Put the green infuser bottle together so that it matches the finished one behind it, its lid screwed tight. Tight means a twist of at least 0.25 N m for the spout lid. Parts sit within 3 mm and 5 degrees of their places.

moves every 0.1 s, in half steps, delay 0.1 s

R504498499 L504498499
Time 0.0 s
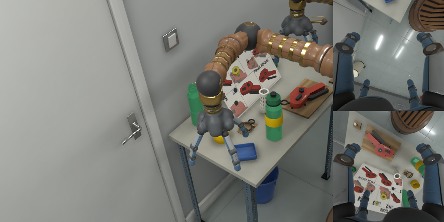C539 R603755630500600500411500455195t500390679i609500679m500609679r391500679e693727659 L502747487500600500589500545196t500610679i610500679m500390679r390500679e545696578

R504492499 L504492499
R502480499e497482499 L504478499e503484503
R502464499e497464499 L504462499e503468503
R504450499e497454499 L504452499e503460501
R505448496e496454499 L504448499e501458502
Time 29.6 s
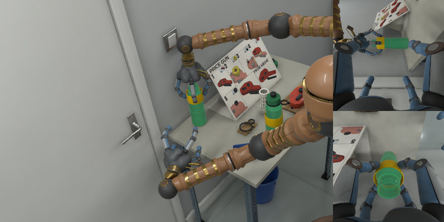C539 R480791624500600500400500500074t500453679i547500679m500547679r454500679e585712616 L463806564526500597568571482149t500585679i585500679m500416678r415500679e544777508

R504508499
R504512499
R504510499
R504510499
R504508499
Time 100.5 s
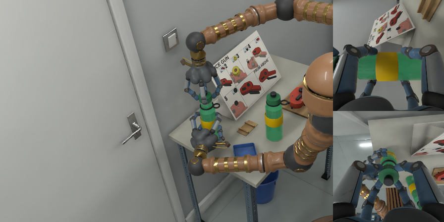C539 R493770590500600500600500494053t500464679i537501678m500537678r464500678e592697625 L493809591526500596568571481096t500560678i555501678m499444678r441498678e575788499

R502498499500498500500
R503498501
R501498504
R501500502
R501502497
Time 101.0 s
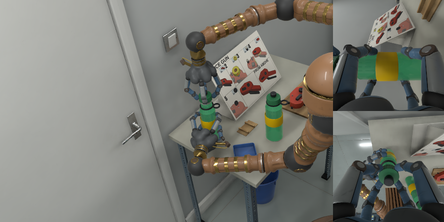C539 R493770591500600500600500495053t500465678i537501678m500538679r464501678e592697625 L493809591526500596568571481096t500560678i555501678m499444678r441498678e575788499

R501504497
R502506499
R504506499e497500499
R504506499
R502504499
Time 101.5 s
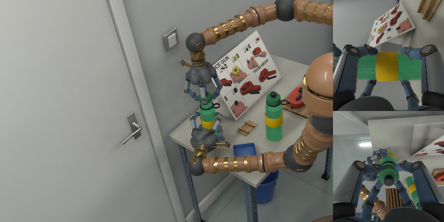C539 R493772591500600500600500495053t500465678i537501678m500538679r464501678e592697625 L493809591526500596568571481096t500560678i555501678m499444678r441498678e575789499

R502504499
R504508499
R502498499m499491497r506501499
R502496499
Ri492500497r508500498
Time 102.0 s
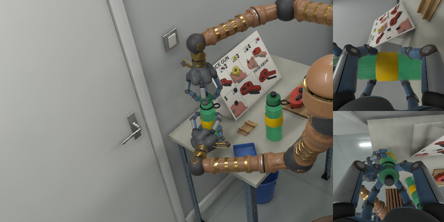C539 R493772591500600500600500495053t500465678i537501678m500538679r464501678e592698625 L493809591526500596568571481096t500560678i555501678m499444678r441498678e575789499

hold
hold
hold
R503498497
R503496497
R502496495 Lt500487497m511514497r514512497
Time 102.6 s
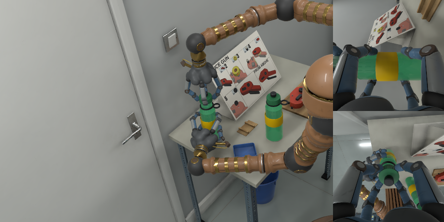C539 R493772591500600500600500495053t500465678i537501678m500538679r464501679e592697625 L493809591526500596568571481096t500560678i555501678m499444678r441498678e575790499

hold
R503498497
hold
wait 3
R501498497
R499498498
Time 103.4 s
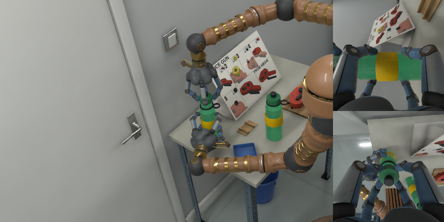C539 R493772591500600500600500495053t500465678i537501678m500538679r464501679e592697625 L493809591526500596568571481096t500560678i555501678m498444678r441498678e575790499

R499500498
R502502499
R504502499t499506498m499490496r508501496
R504502499
R502504499
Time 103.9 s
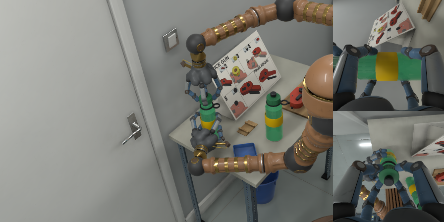C539 R493772591500600500600500495053t500465678i537501678m500538679r464501678e592698625 L493809591526500596568571481096t500560678i555501678m498444678r441498678e575790499

R502506499r507502498
R501506497
R501506497
R502506499r509501497
R502506499
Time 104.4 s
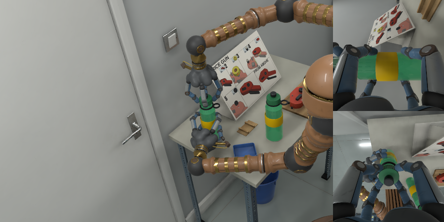C539 R493775591500600500600500495053t500465678i537501678m500538679r464501679e592699625 L493809591526500596568571481096t500560678i555501678m498444678r441498678e575790499

R502506499
R504508499
R504508499i493499498r507502498
R502498499
hold
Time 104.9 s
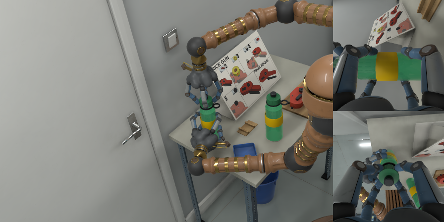C539 R493776591500600500600500495053t500465678i537501678m500538678r464501679e592700625 L493809591526500596568571481096t500560678i555501678m498444678r441498678e575789499

Rr509501497
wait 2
Rm500491497r508502497
R504498499t499507497i491499497m500488496r510502496
R504500499501508502500t499510496i486499495m499483494r515502494
R504500499501516502500t499511496i485500494m499482493
R504500499500524500500r515501494
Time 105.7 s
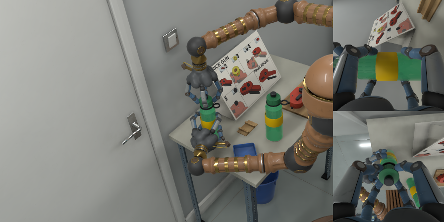C539 R493776591499600500600501492053t500465678i537500678m500537678r464501678e592700625 L493809591526500596568571481096t500560678i555501678m498444678r441498678e575790499

R504500499500534500500t499511495
R504500499500542500500
R502500499500546500500
R502500499500548500500
R501500497502550499500
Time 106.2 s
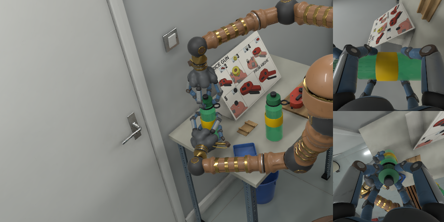C539 R493776591499600500592501460052t500465678i536501678m500537678r464501678e593702625 L494809591526500596568571481096t500560678i555501678m498444678r441498678e575790499

R503500497502550499500
R503500497500548500500
R502500499500548500500
R502500499500548500500
R504500499500548500500
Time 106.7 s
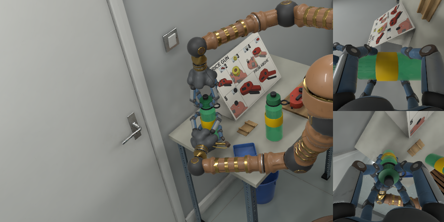C539 R493776591500600501563501422052t500465678i536501678m500537678r464501678e592705624 L493809591526500596568571481096t500560678i555501678m498444678r441498678e575790499

R504500499500548500500
R502500499500548500500
R501500497500548500500
R503500497500548500500
R503500497500548500500
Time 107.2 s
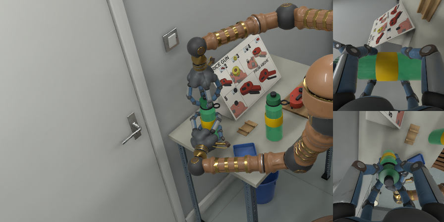C539 R493776591500600500521500402052t500465678i536501678m500537678r464501678e593708624 L493809591526500596568571481096t500560678i555501678m498444678r441498678e575790499

R502500499500550500500
R502500499500550500500
R501500497500548500500
R501500497500548500500
R504500499500548500500
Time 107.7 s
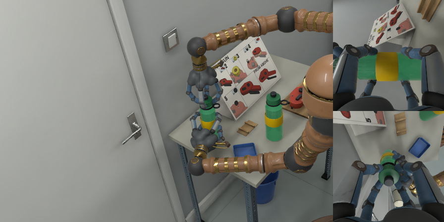C539 R493776591500600500474500403052t500465678i537501678m500537678r464501678e593711623 L493809591526500596568571481096t500560678i555501678m498444678r441498678e575789499

R504500499500548500500
R501500497500548500500
R501500497500548500500
R501500497500548500500
R502498499500548500500
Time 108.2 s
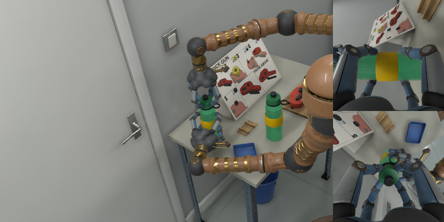C539 R493776591500600500433500426052t500465678i537501678m500537678r464501678e593714622 L493809591526500596568571481096t500560678i555501678m498444678r441498678e575789499

R501500497500548500500
R501500497500548500500
R501500497500548500500
R502500499500550500500
R502500499500550500500
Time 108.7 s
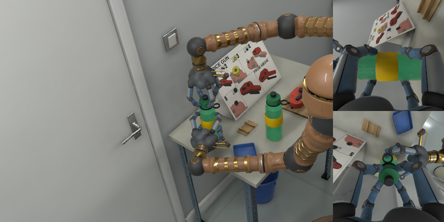C539 R494776591500600500407500464052t500465678i537501678m500537678r464501678e593718621 L493809591526500596568571481096t500560678i555501678m498444678r441498678e575789499

R501500497500548500500
R501500497500548500500t499511495i486499494m499484493r516501493
R501498497500548500500
R502500499500548500500
R502500499500548500500
